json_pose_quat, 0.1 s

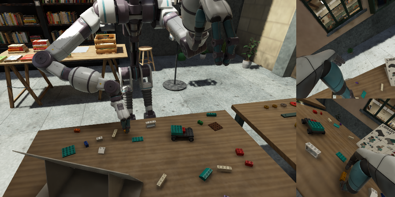R 498 -186 36, -1 0 -100, 99 15 -1, 28, tips 21 25 153, 22 91 154, 8 54 92. L 859 44 573, 0 0 -100, -100 0 0, 119, tips 21 14 152, 30 -130 154, 6 -130 154. Base. Camera 1313 -267 723, -83 23 -52, 27 96 -1
{"right": {"position": [0.498, -0.186, 0.036], "rotation": [0.002, -0.653, -0.757, 0.002], "gripper": 0.028, "thumb": [0.021, 0.025, 0.153], "index": [0.022, 0.091, 0.154], "middle": [0.008, 0.054, 0.092]}, "left": {"position": [0.859, 0.044, 0.573], "rotation": [0.002, 0.707, -0.708, 0.000], "gripper": 0.119, "thumb": [0.021, 0.014, 0.152], "index": [0.030, -0.130, 0.154], "middle": [0.006, -0.130, 0.154]}, "base": [0.000, 0.000, 0.000]}

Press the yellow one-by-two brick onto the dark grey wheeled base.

{"right": {"position": [0.497, -0.185, 0.023], "rotation": [0.001, -0.653, -0.757, 0.001], "middle": [0.008, 0.054, 0.093]}, "left": {"position": [0.859, 0.044, 0.574]}}
